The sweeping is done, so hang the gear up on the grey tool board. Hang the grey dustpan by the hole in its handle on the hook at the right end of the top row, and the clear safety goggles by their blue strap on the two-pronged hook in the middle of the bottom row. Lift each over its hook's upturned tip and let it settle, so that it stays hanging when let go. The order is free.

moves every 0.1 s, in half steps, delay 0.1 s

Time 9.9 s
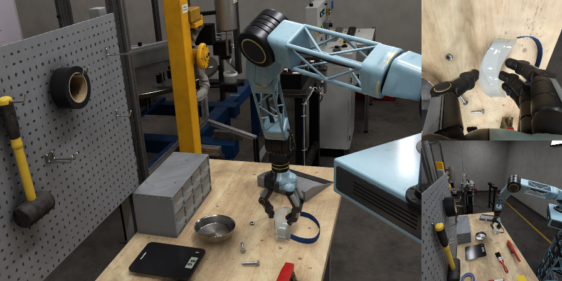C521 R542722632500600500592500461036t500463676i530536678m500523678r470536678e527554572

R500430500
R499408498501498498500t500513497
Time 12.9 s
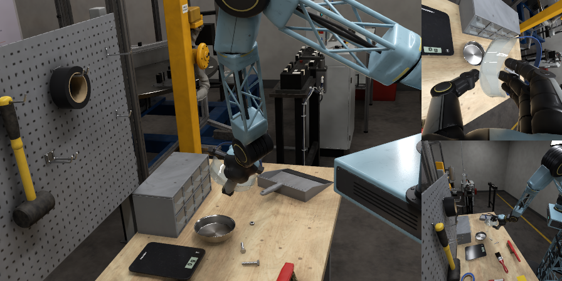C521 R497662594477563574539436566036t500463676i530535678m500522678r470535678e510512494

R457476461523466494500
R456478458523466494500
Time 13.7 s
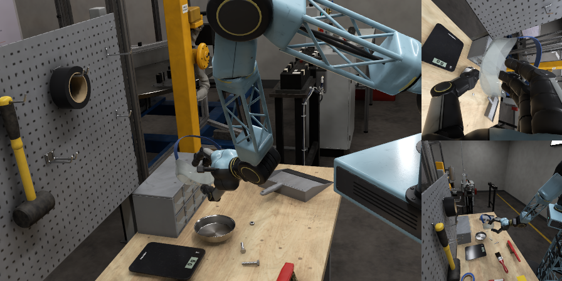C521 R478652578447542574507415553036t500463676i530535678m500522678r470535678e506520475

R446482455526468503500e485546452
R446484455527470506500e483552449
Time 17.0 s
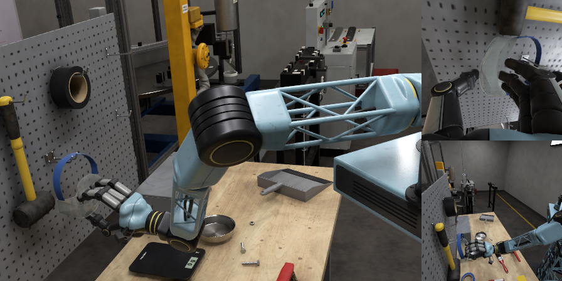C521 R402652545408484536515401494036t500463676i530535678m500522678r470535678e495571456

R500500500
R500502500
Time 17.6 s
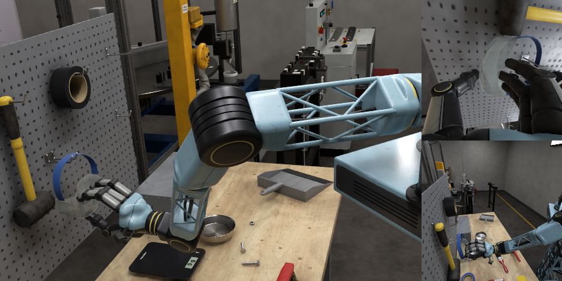C521 R402652545408484536515401494038t500463676i530536678m500524679r470537678e495571456

Rt500499500
Rt500499500i500500499m500500499r500500499
Rt500497500i500502500m500502500r500502500
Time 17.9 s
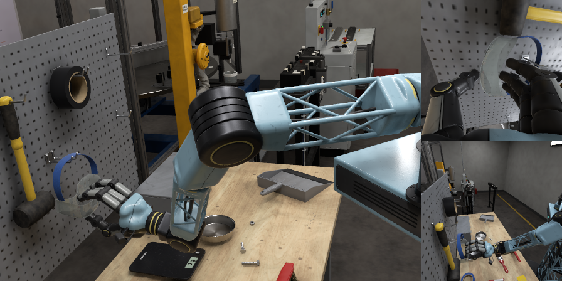C521 R402652545408484536515401494040t500462676i530538678m500525679r470538678e494571456

Rt500493500i500506500m500508499r500506500
Rt500490500i500510500m500516499r500510500
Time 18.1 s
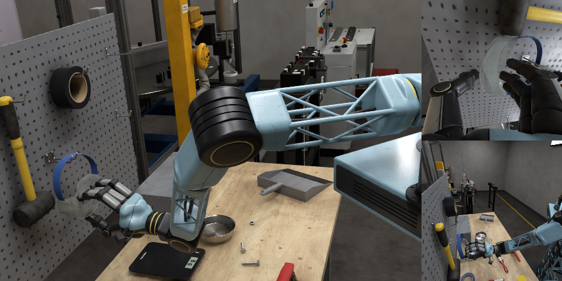C521 R402653545408484536515401494042t500461676i530539678m500526679r470539678e494571456

Rt500492500i500507500m500517499r500508500
Rt500496500i500503500r500503500
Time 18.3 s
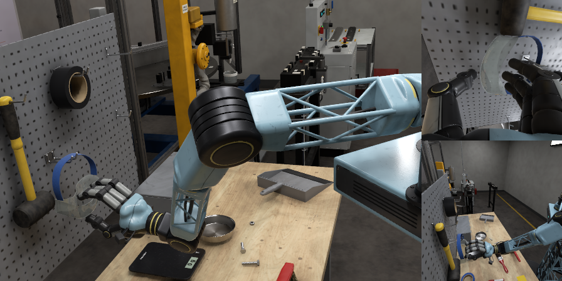C521 R402653545408484536515401494062t500454676i530546678m500539678r470546678e494571456

Rt500499500i500499500m500506500r500499500
Rr500498500
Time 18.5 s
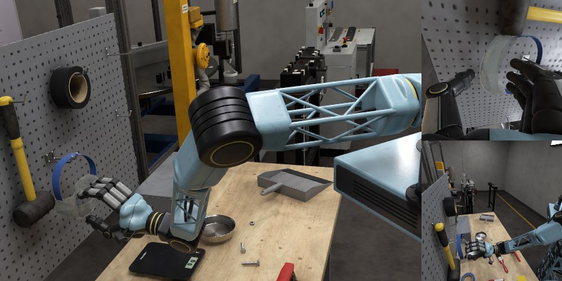C521 R402653545408484536515401494068t500453676i530546678m500544678r470546678e494571456

R500500500
hold
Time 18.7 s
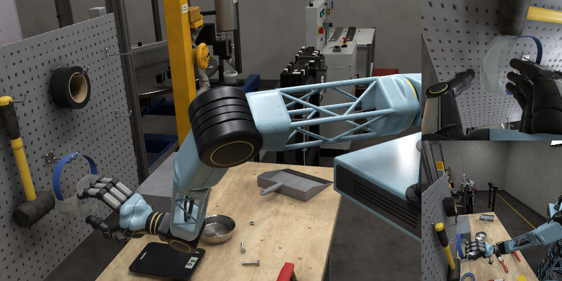C521 R402653545408484536515401494068t500453676i530545678m500544678r470546678e494571456

hold
hold
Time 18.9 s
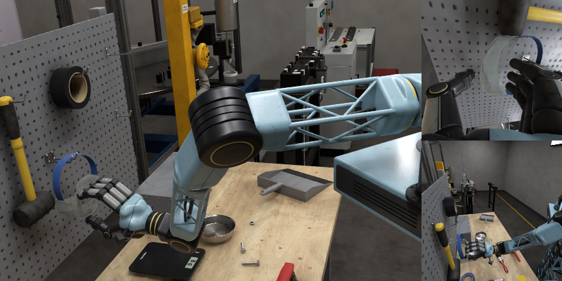C521 R402653545408484536515401494068t500453676i530545678m500545678r470545678e494571456

R519498493
R542498485
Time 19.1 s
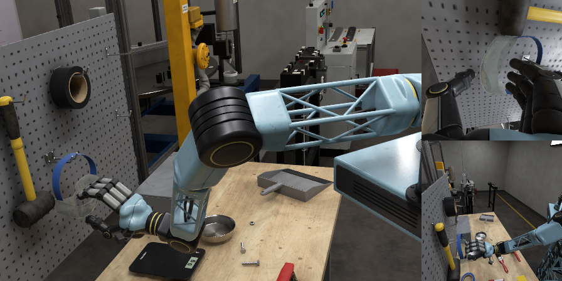C521 R403653545408484536515401494068t500453676i530545678m500545678r470545678e495571456

R567498476
R585498473e512490466
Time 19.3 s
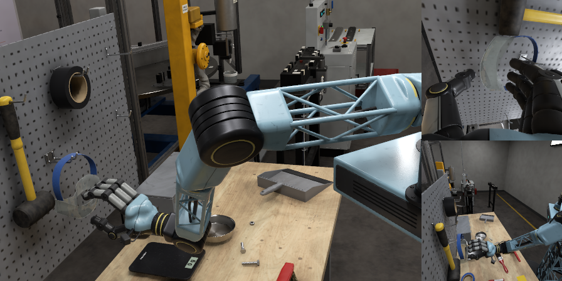C521 R407653543408484536514401494068t500453676i530545678m500545678r470545678e495570454

R600502479496504499500e513486464
R609504490490508497500e510478472
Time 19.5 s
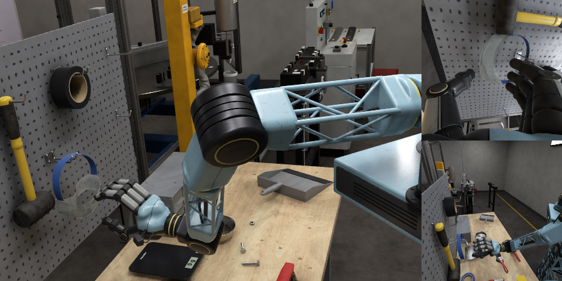C521 R417653540408485536514401494068t500453676i530545678m500545678r470545678e496569451

R605500518482514497500e504464501
R597510545476520495500t500502500i500498500m500498500r500498500e499460525
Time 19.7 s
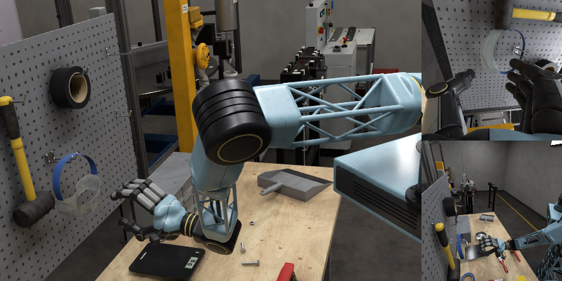C521 R431653540410489542512401500068t500453676i530545678m500545678r470545678e497564448

R577512566473524494500t500505500i500495500m500495500r500495500e495450544
R562508574469524493500t500509500i500491500m500492500r500491500e495442553
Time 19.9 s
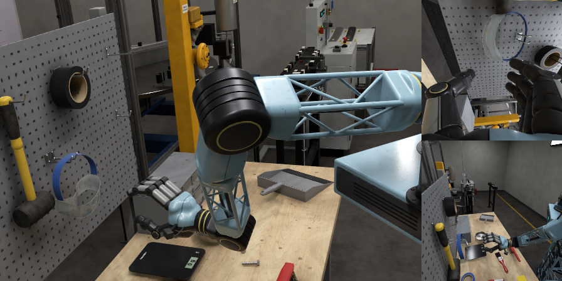C521 R438654545412493547511401506067t500454676i530544678m500544678r470544678e497562450

R555508574466524494500t500510500i500490500m500490500r500490500
R554510574468524495500t500504499i500498499m500498500r500498499
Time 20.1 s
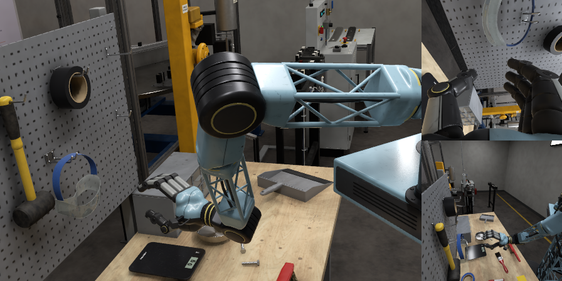C521 R443655553416501555510402517057t500458676i530539678m500539678r470539678e497556455

R548510570468526497500t500501500i500499500m500500501r500499500
R544510565467526499500t500502500i500497500m500498500r500497500e505442562
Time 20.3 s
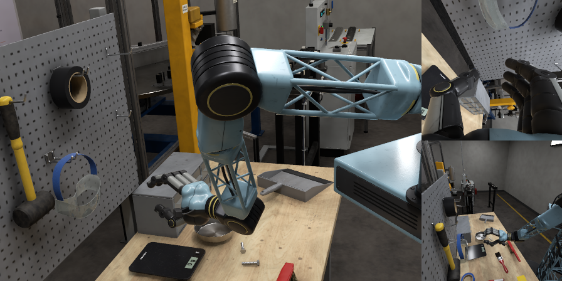C521 R449657561421508561510404527051t500462675i530537678m500536678r470536678e496550462

R541506560466524501500t500503500i500498500m500498500r500498500e509442563
R540508555466524503500t500509499i500496499m500495499r500496499e511444562
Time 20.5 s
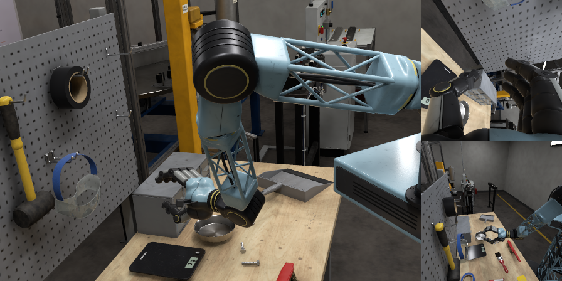C521 R453658567427516567514408537050t500462676i530535678m500536678r470535678e497544468

R540508555468524503500t500502500i500498500m500498500r500498500
R538508555468524503500t500503500i500498500m500498500r500498500
